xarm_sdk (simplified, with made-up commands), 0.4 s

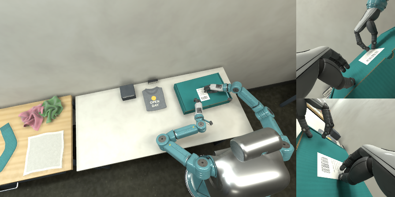R 652 -27 94, 21 36 -91, 44 79 42, 7, tips 13 35 125, 21 57 125, 4 56 125. L 566 91 100, 64 -10 -77, -76 12 -64, 28, tips 15 -25 125, 21 -68 125, 4 -68 125. Base. Camera 110 503 1344, 43 -4 -90, -20 -98 -5
right.set_servo_cartesian([651.9, -27.1, 93.9, 155.3, 0.1, 150.7])
right.set_gripper_position(58)
right.move_thumb(12.9, 34.9, 124.6)
right.move_index(20.9, 56.5, 125.1)
right.move_middle(3.9, 56.3, 125.1)
left.set_servo_cartesian([565.9, 90.7, 99.6, -140.0, 0.1, -99.0])
left.set_gripper_position(246)
left.move_thumb(15.0, -25.3, 124.9)
left.move_index(20.6, -68.0, 125.3)
left.move_middle(4.0, -68.2, 125.2)
base.move(0.0, 0.0, 0.0)

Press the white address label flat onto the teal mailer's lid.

right.set_servo_cartesian([622.9, -29.2, 88.7, 155.6, -0.4, 150.8])
right.set_gripper_position(121)
right.move_thumb(18.4, 27.8, 126.6)
right.move_index(20.9, 56.6, 125.1)
right.move_middle(3.9, 56.2, 125.1)
left.set_servo_cartesian([566.9, 91.1, 95.3, -140.2, 0.2, -98.9])
left.set_gripper_position(325)
left.move_thumb(14.0, -16.3, 125.0)
left.move_index(20.6, -68.1, 125.2)
left.move_middle(4.1, -68.2, 125.1)
base.move(-0.2, 0.0, 0.0)
